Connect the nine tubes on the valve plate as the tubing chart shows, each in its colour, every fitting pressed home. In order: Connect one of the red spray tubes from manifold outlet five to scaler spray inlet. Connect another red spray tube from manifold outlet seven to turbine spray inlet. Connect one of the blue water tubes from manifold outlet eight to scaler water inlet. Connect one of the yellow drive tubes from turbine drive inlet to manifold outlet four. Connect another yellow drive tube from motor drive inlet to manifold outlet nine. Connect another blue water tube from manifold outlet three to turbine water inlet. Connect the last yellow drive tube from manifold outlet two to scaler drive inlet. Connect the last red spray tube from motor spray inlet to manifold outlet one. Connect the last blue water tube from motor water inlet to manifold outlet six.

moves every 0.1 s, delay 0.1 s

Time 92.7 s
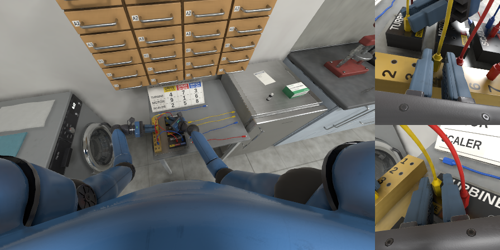C559 R464687372425533557561501579017e543651268 L447687353594526522523500403017e428647274

hold
R507497494 L495499499
R515494489 L489496497
R524491484499499498500 L485490495499500502500
R530488483497497496500 L484482493499499504500
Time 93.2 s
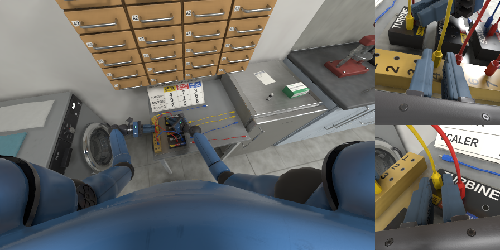C560 R471685367425535557561500579017e546653262 L443685351594527522523500403017e427647274

R534490490495494493500 L490469494499497507500
R536494498492491490500 L497459496498496510500
R537496502491490488500 L502457497498496511500
R538496503491489486500 L505458498498496511500
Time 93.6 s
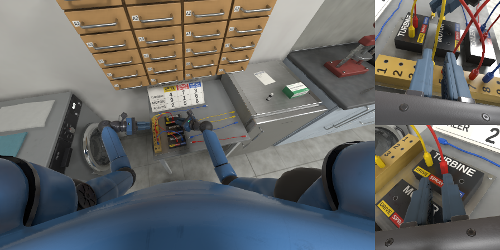C559 R484682365425548546553501585017e549653261 L440672350589539526528501404017e429649269

R538496502492489486500 L510460498498496511500
R538497500492490486500 L515464496498497511500
R539497500493490485500 L521470498497497511500
R539496501493490485507 L527477501497497512507
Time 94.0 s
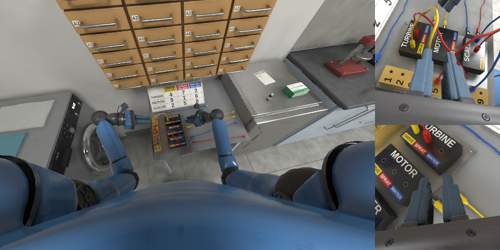C559 R503680365433570526538502593017e550651271 L446653348577557529534503406017e434651266

R539497502493490485500 L533485503497498512500
R539498503494490485500 L537492505497499512500
R539499504495490485500 L537498507497499513500
R540499505495490484500 L536503509496499514500
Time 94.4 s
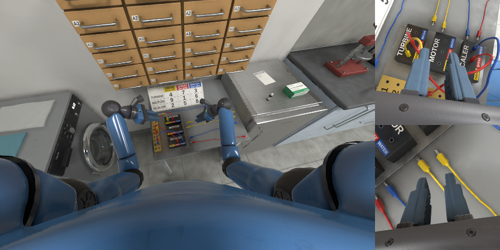C560 R518679366446583512526503596024e551649279 L460649350565570528535505406024e437651268

R541500506496490484500 L535511509495500515500
R541501507497490484500 L534518508495500515500
R542503508498490483500 L531523507495500516500
R542505508498491483500 L528526507494501516500
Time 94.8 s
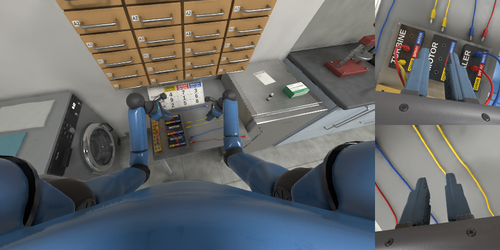C560 R536680369466594501513504599024e553644289 L475655354547585523534506406024e444649274

R541506509499491484500 L525528507494502516500
R540506510500491484500 L522530507493501517500
R539507510501491484500 L521530506493501517500
R538507510502492485500 L521530505494501517500
